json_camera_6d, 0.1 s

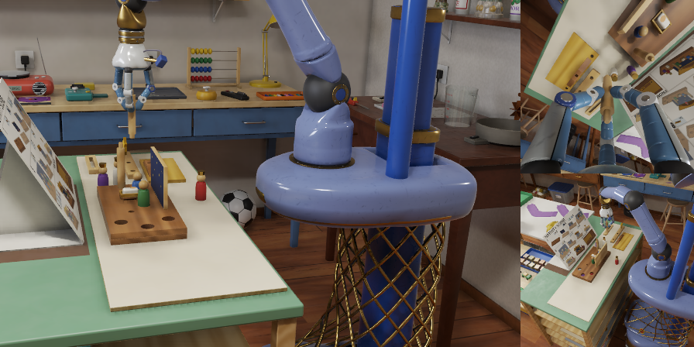R -307 -164 1564, -5 95 29, -87 10 -48, 12, tips 0 -14 146, 12 7 146, -13 7 146. Base. Camera 521, 4 -96 -29
{"arm": {"position": [-0.307, -0.164, 1.564], "rotation": [0.486, 0.281, -0.828, -0.873, 0.102, -0.478], "gripper": 0.012, "thumb": [0.000, -0.014, 0.146], "index": [0.012, 0.007, 0.146], "middle": [-0.013, 0.007, 0.146]}, "base": [0.000, 0.000, 0.000]}

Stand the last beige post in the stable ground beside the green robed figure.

{"arm": {"position": [-0.295, -0.155, 1.502], "rotation": [0.448, 0.278, -0.850, -0.893, 0.096, -0.439], "gripper": 0.000, "thumb": [0.000, -0.002, 0.141], "index": [-0.003, -0.002, 0.138], "middle": [0.002, -0.002, 0.137]}, "base": [0.000, 0.000, 0.000]}
